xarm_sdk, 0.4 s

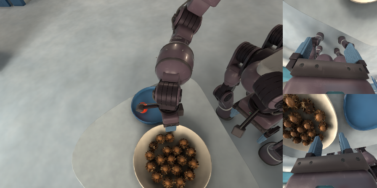R 638 -91 519, 0 0 -100, -40 -92 0, 50. L 452 78 583, 0 0 -100, 0 -100 0, 94. Camera 804 179 1113, -18 -59 -78, -88 46 -15
right.set_servo_cartesian([638.1, -91.1, 519.4, -179.8, 0.2, -23.6])
right.set_gripper_position(449)
left.set_servo_cartesian([452.4, 77.8, 583.4, -180.0, 0.1, 0.0])
left.set_gripper_position(850)

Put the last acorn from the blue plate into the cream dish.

right.set_servo_cartesian([577.2, -160.8, 555.4, -180.1, 0.6, -23.6])
right.set_gripper_position(850)
left.set_servo_cartesian([452.5, 77.8, 583.4, -180.0, 0.1, 0.0])
